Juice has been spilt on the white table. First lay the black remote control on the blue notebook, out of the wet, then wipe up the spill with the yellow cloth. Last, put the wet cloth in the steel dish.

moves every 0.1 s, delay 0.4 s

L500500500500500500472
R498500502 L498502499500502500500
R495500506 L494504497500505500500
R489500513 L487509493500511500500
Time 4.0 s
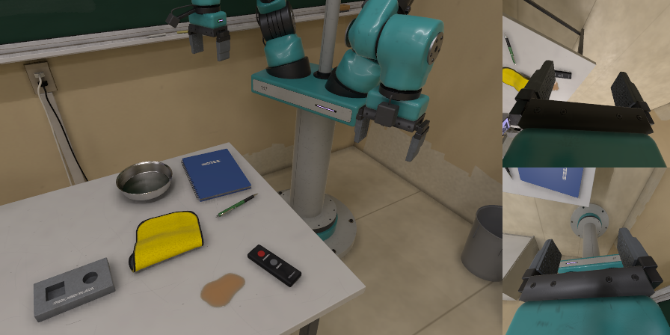C535 R468572486500600499425500567094 L561589391500600500574500433094

R484500521 L480515489500518500500
R479500527 L474520486500523500500
R477499529 L470522484500526500500
R476500529 L468523483500528500500
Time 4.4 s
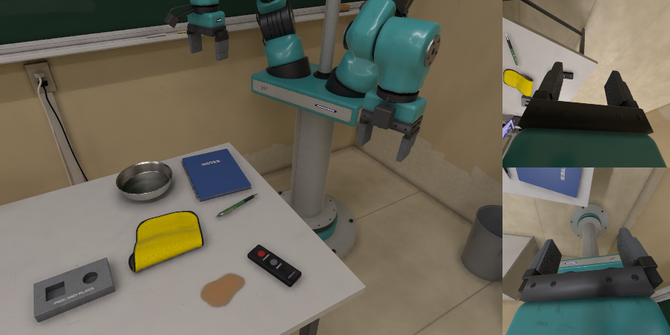C535 R465572489500600499425500567094 L558591390500600500568500427066

R478500528 L468523483499528500500
R482500522 L469523483499527500500
R488500514 L469523484500527500500
R494500508 L469524484500528500500
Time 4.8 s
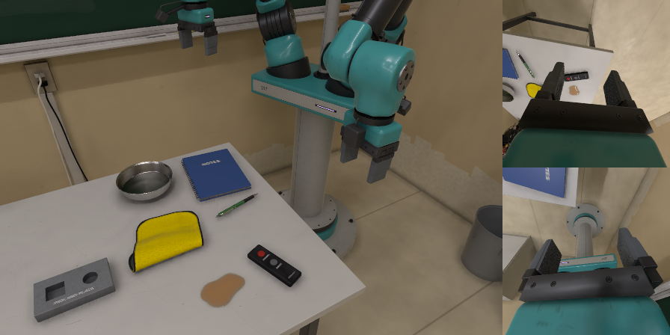C535 R457571500500600499425500567094 L547599384500600501541501409066

R498500503 L469523484499527501500
L468524483500527501500
L469524483500527500500
L469529483499527500500
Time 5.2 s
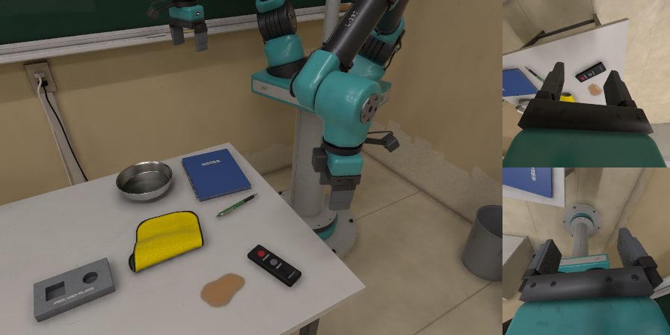C535 R450572508500600499426500567094 L533610377501600501500501400066

L470533484499526500500
L475536487500523500500
L482536491500516500500
L490531494499509500500
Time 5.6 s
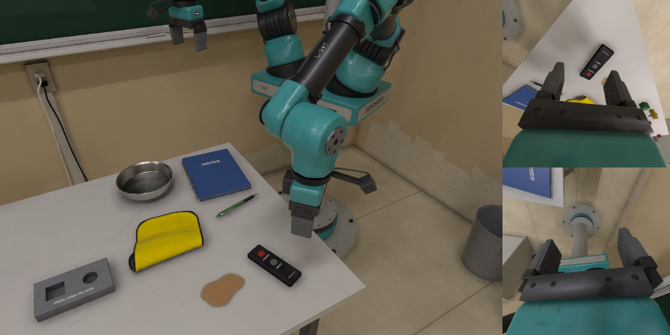C535 R450572508500600499426500567094 L519620370500600501459501409066

L496522497
L499510499
L500504500500500501500
hold
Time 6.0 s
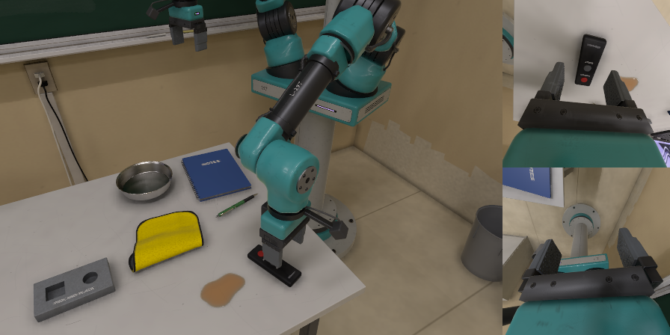C535 R450572508500600499426500567094 L510636365501600501434501425066

hold
L499500501
L497503502
L495508504
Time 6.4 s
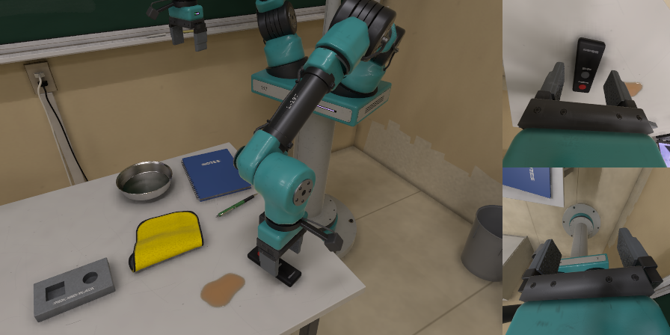C535 R450572508500600499426500567094 L509640365500600500433500426066

L494514506
L493518506
L495516504
L499511501
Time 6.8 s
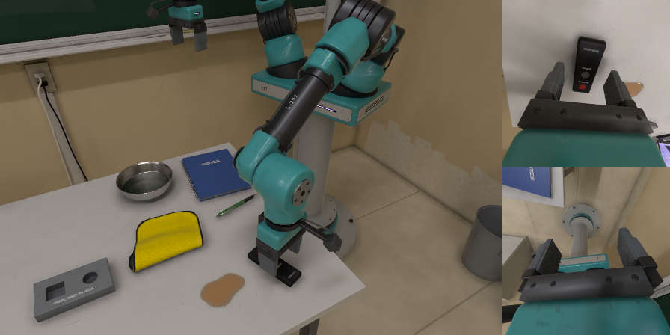C535 R450572508500600499426500567094 L508641365500600500433500426066

L500506500
hold
L500500500
hold
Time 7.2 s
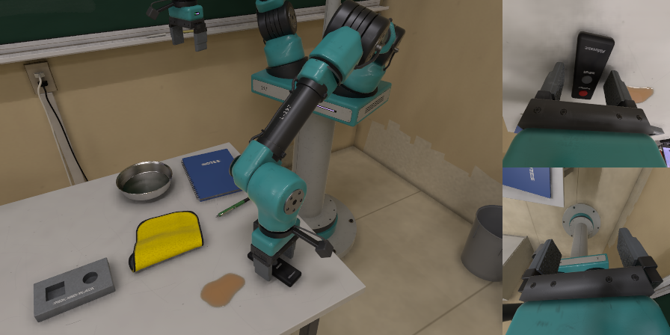C535 R450572508500600499426500567094 L506647367500600500433500426066

L500500500500500500465
hold
hold
hold
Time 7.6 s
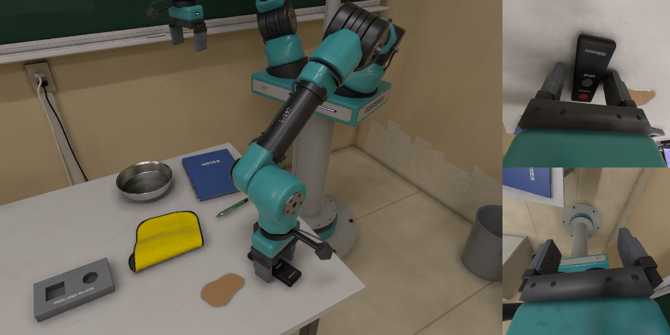C535 R450572508500600499426500567094 L506648367500600500433500426066

hold
hold
L500499500
L500493500
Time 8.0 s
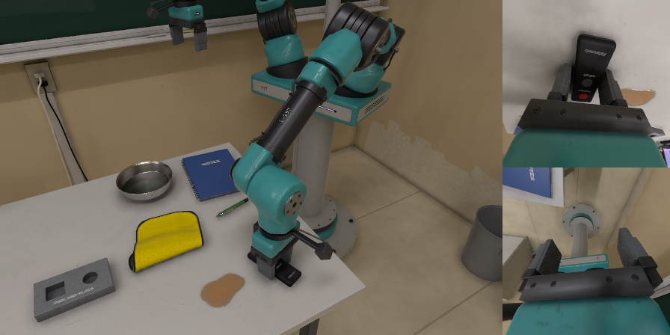C535 R450572508500600499426500567094 L506648367500600500433500426042

L500485500
L499473503500501500500
L496465509
L488467525500504500500
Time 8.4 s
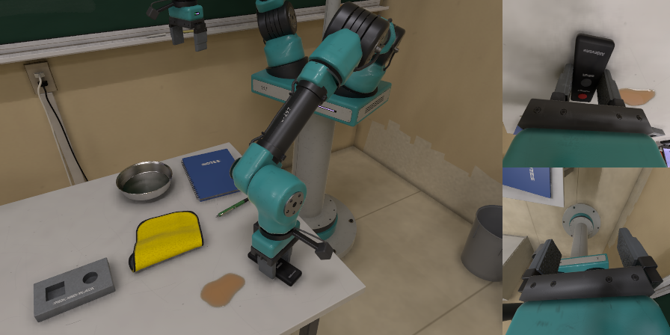C535 R450572508500600499426500567094 L506647367500600500433500426041

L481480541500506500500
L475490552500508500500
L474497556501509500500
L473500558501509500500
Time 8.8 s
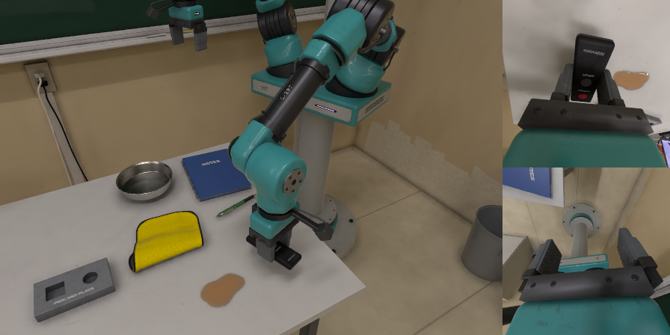C535 R450572508500600499426500567094 L505636370500600500432499427041

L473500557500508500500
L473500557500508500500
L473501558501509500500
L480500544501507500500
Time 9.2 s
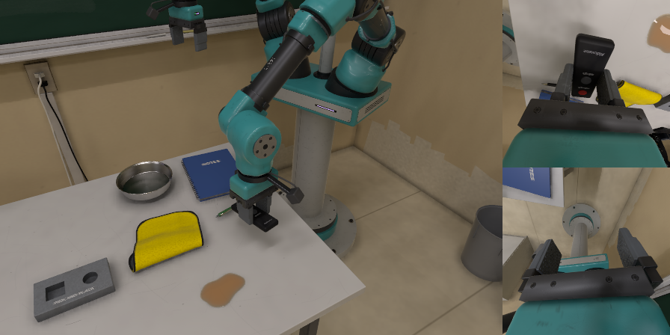C535 R450572508500600499426500567094 L495632393500600500423500436041

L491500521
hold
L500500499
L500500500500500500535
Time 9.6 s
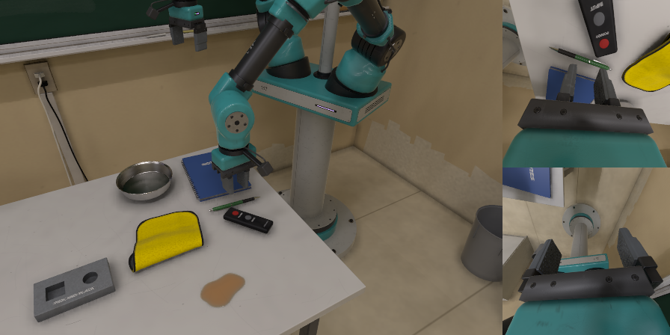C535 R450572508500600499426500567094 L483632418500600500416500446031

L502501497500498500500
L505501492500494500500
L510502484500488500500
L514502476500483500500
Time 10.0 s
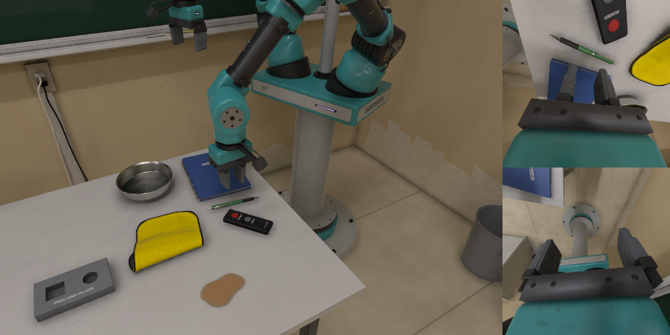C535 R450572508500600499426500567094 L482632421500600500415500447031

L519504469500479500500
L521504465500476500500
L520509467500477500500
L516513472500481500500
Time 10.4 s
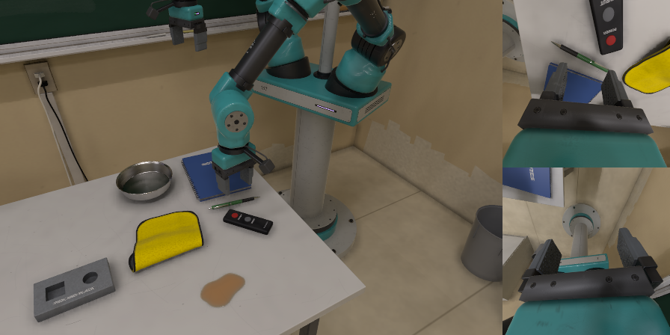C535 R450572508500600499426500567094 L486633414500600500425500434066

L510515483500488500500
L504513493500495500500
L501508499
hold
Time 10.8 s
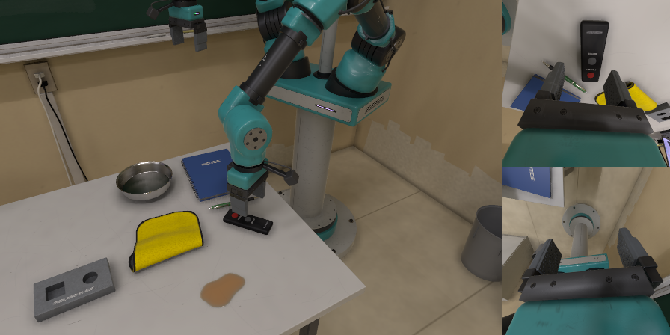C535 R450572508500600499426500567094 L494637400500600500451500413066

L500500500
hold
hold
L498503501500499500500
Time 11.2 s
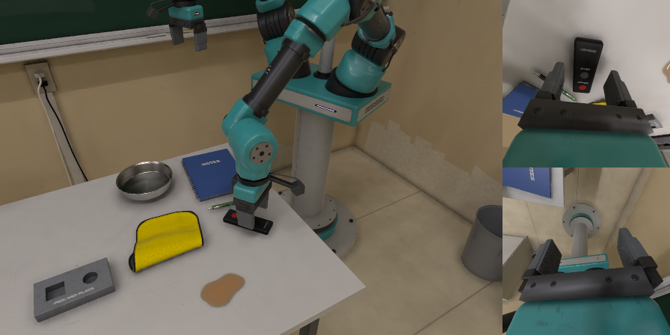C535 R450572508500600499426500567094 L495640398500600501455500411066

L495507503500497500500
L493512505500497500500
L493515505499497500500
L495515503
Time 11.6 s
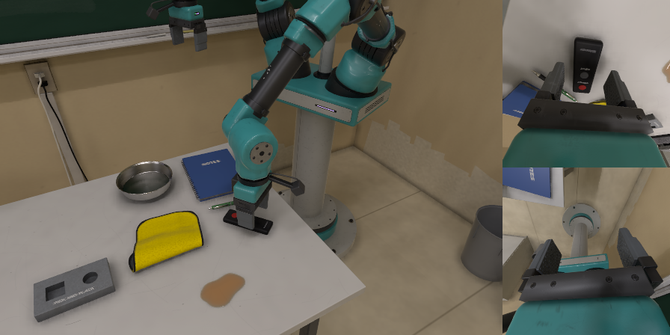C535 R450572508500600499425500567094 L495641398500600500456500410066

L498512501500499500500
L500507500
hold
hold
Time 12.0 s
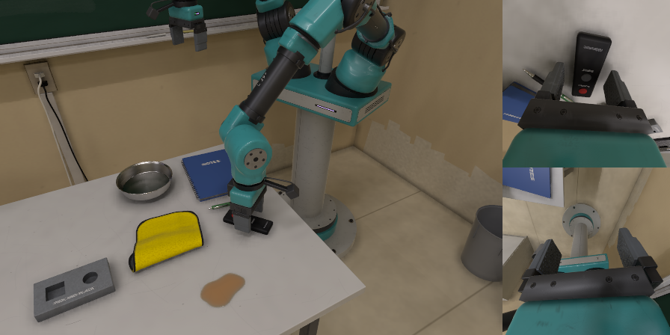C535 R450572508500600499426500567094 L492647400500600500459500409066

hold
L500500500500500500466
hold
hold
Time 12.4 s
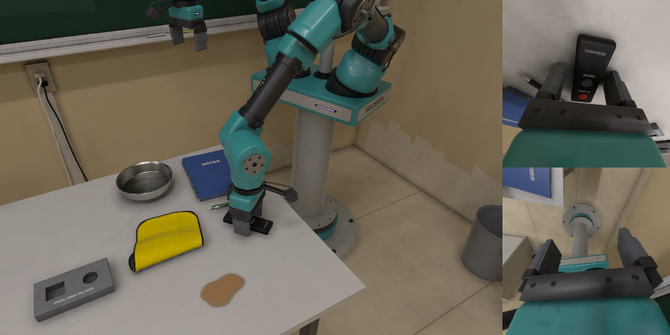C535 R450572508500600499426500567094 L492649400500600500460500408066

hold
hold
hold
L500498500
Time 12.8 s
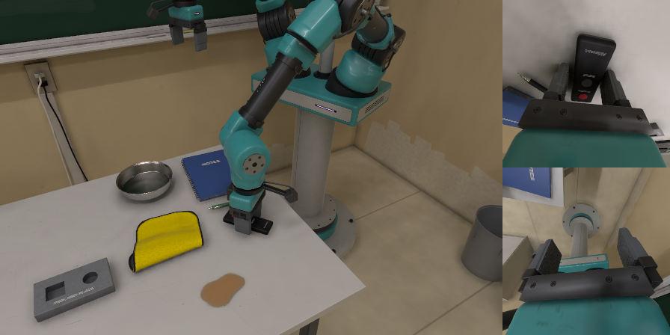C535 R450572508500600499426500567094 L492649400500600500460500408044

L500492500
L500483500
L499472502500501500500
L495466509500504500500
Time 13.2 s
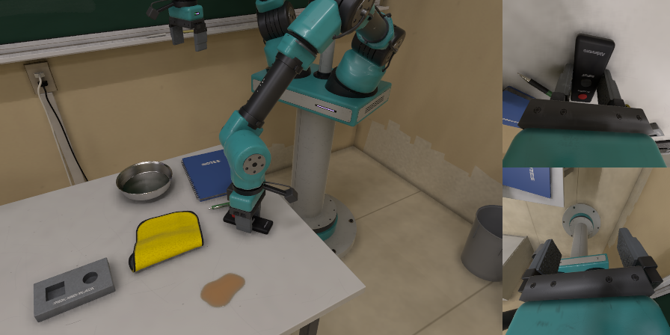C535 R450572508500600499426500567094 L492648400500600500460500408041

L488471525500511500500
L481480539500517500500
L477491547501521499500
L475497553501523499500
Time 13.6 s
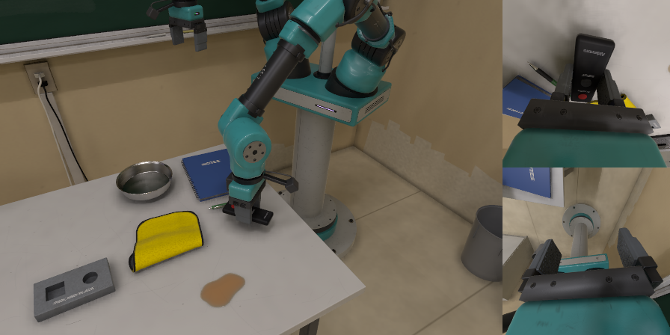C535 R450572508500600499426500567094 L492639401500600500459500409041

L475500553500523500500
L473500554500524501500
L474501552501523500500
L477504548500521500500
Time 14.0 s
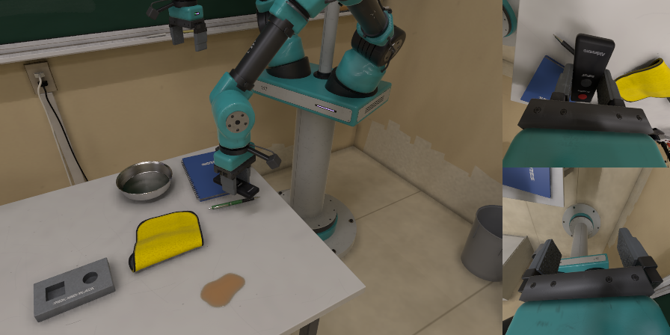C535 R450572508500600499426500567094 L484632419501600500436500423041

L481513541500518500500
L487521528501512500500
L493525513501505500500
L498524504500502501500
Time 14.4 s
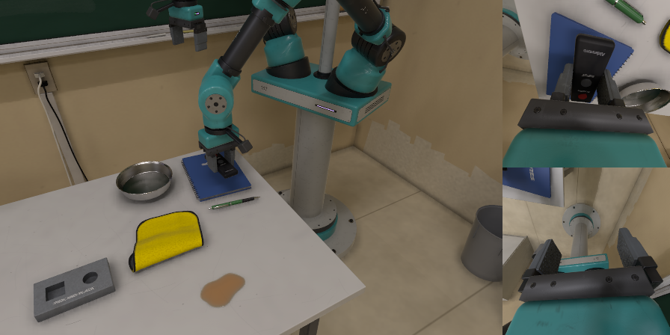C535 R450572508500600500426500567094 L473633442500600500414500450041

L500517500
L500509500
L500504499
hold
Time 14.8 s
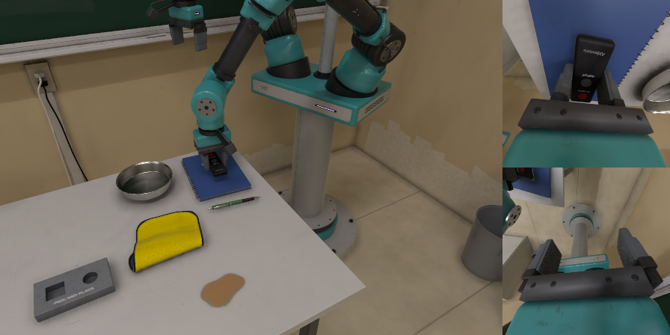C535 R450572508500600499426500567094 L468642452501600500407501463041

hold
L500501500500500500529
hold
L500500500
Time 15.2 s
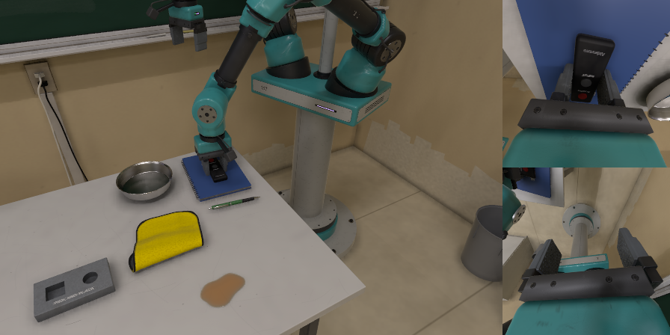C535 R450572508500600499426500567094 L468645452500600500407500464041

hold
hold
hold
hold
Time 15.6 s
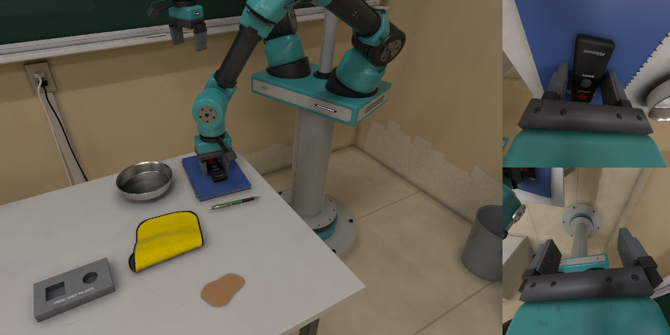C535 R450572508500600499426500567094 L468646452500600500407500464060

L500495500
L500488500
L499477497
L498467491499500499500
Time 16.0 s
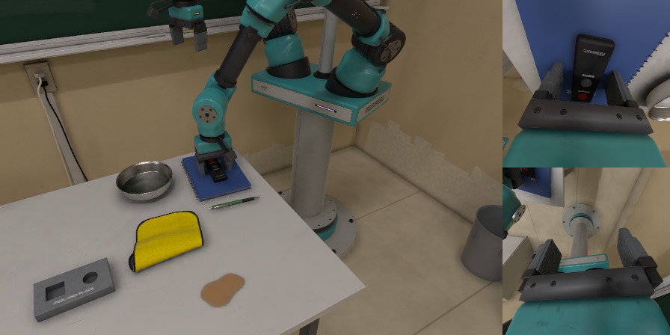C535 R450572508500600499426500567094 L468645452500600500407500464070

L493471475497500499500
L487482456495501498500
L483493445494502497500
L482498440493502497500
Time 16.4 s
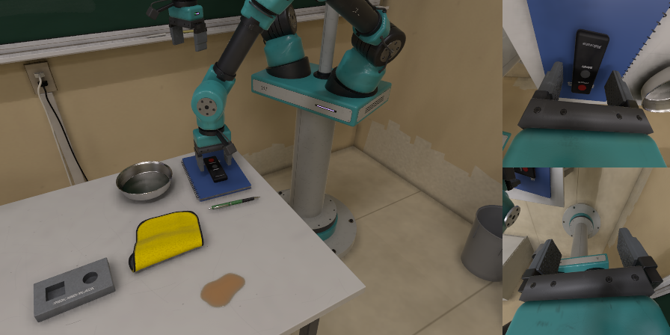C535 R450572508500600499426500567094 L468636450500600499407500464070

L482500438493502498500
L482500439492501498500
L482500440492501498500
L482501440493502497500
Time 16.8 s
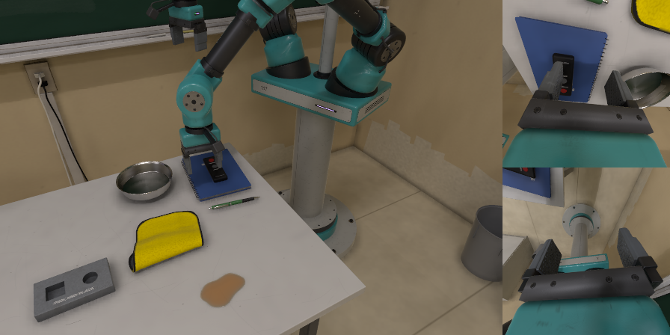C535 R450572508500600499426500567094 L462631432503600493406500466070

L484503446493502498500
L487506458494501498500
L489509463495501498500
L492519474496501499500
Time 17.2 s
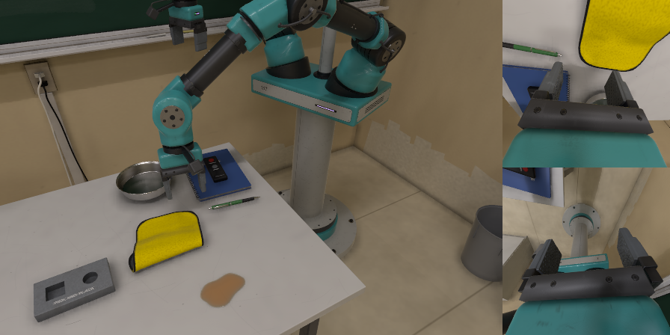C535 R450572508500600499426500567094 L454630405506598482405500468070

L496528483
L498531492
L498529497
L499522500
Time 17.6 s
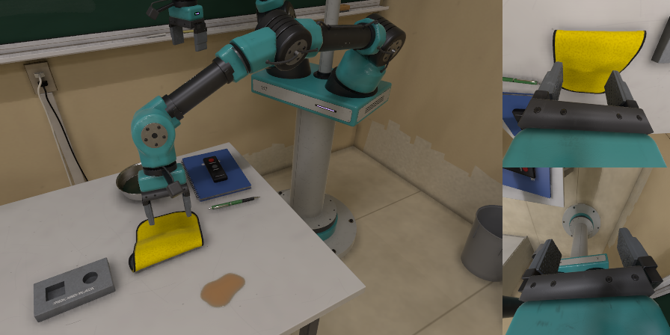C535 R450572508500600499426500567094 L448635387508596475405500470070

L500514500
L500507500
hold
hold
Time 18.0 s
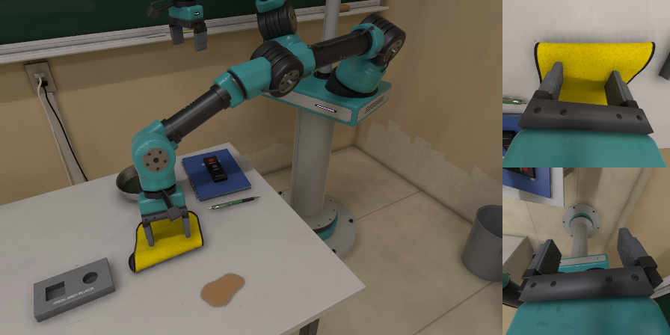C535 R450572508500600499426500567094 L447646385508596474405500470070

L501507500500500500490
L501507500500500500490
L500507500500500500490
L500507500500500500490
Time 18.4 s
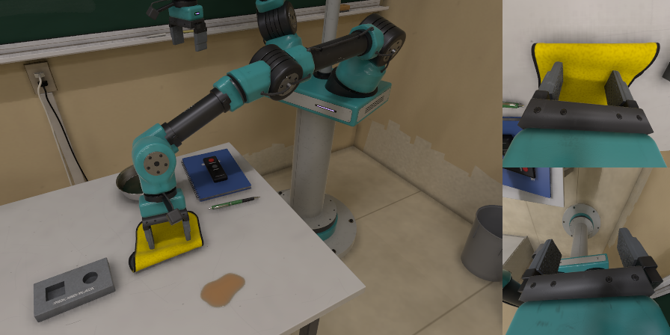C535 R450572508500600499426500567094 L447646385508596474405500470070

L500507501500500499490
L501507501500500499490
L501507501500500500490
L501507500500500500490
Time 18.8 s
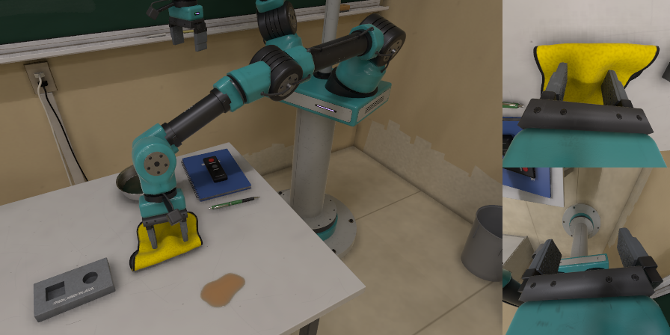C535 R450572508500600499426500567094 L447646385508596474405500470051

L501507500500500500490
L501507500500500500490
L501507500500500500490
L500507501500500499490
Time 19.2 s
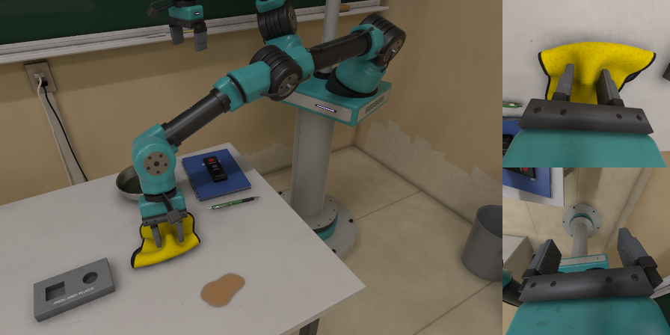C535 R450572508500600499426500567094 L447646385508596474405500470034

L501507501500500499490
L501507501500500500492
L501507501500500500494
L501507501500500499495
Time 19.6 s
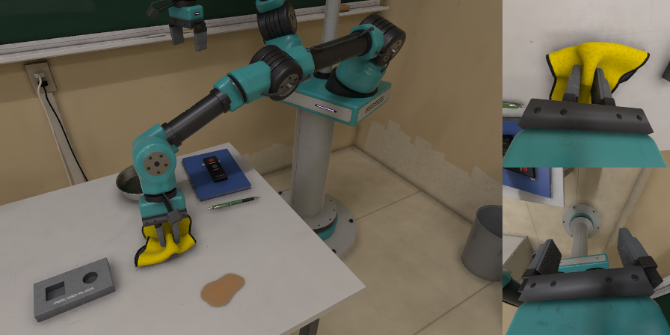C535 R450572508500600499426500567094 L447646385508596474405500470016

L501504500500500499495
L501499499500500500495
L501488498
L502473496
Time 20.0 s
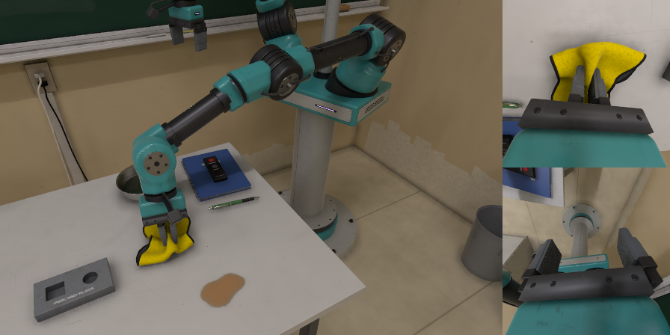C535 R450572508500600499426500567094 L447646385508596474405500470010

L503461493500501500500
L505454489500504500500
L507458484499510501500
L509468476499518502500
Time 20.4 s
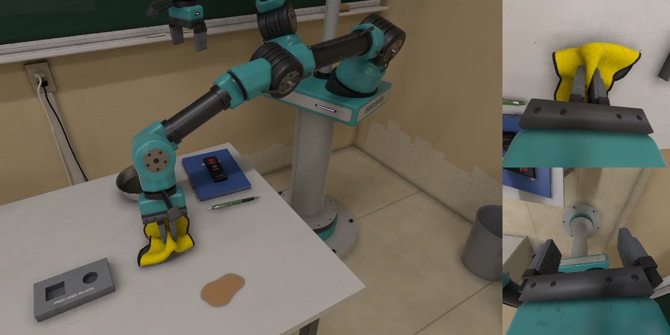C535 R450572508500600499426500567094 L448641384508596474405500470009

L512480470498524502500
L512490468496527502500
L510495470495527502500
L510499472495526502500
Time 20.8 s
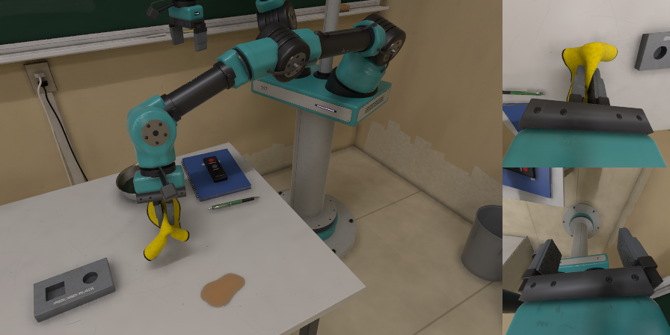C535 R450572508500600499426500567094 L450625378505596472402499480009

L509497476495522502500
L506498484497515501500
L502499492498508501500
L501501497499503500500
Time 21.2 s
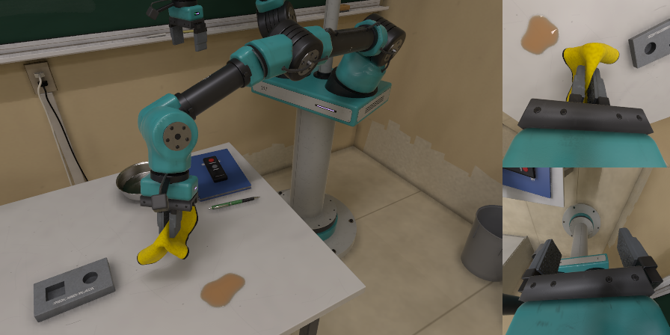C535 R450572508500600499426500567094 L455621363488594468403496524009

hold
L500500500500501500500
hold
L500500500
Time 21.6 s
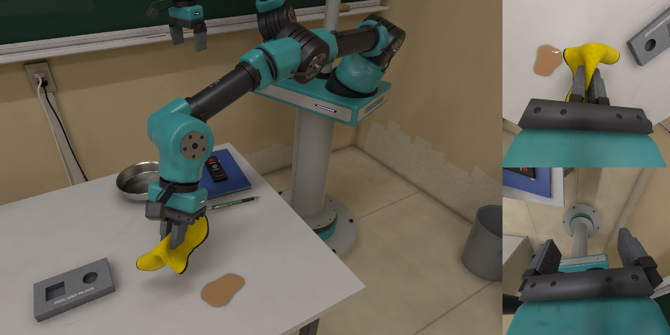C535 R450572508500600499426500567094 L457620359482593467407496537009

hold
L501502500
L503507499
L507515497
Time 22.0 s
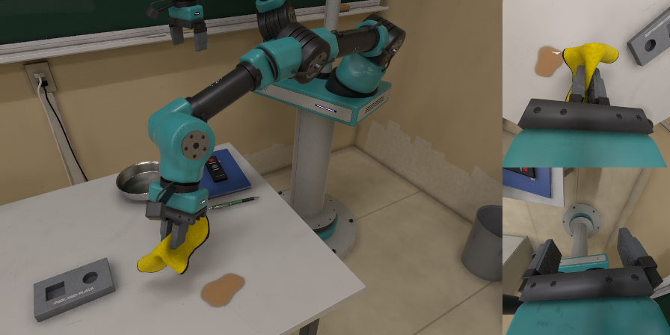C535 R450572508500600499426500567094 L457620359482593467407496538009

L511525495501501499500
L514532494
L516537494501500499500
L518536494501500499500
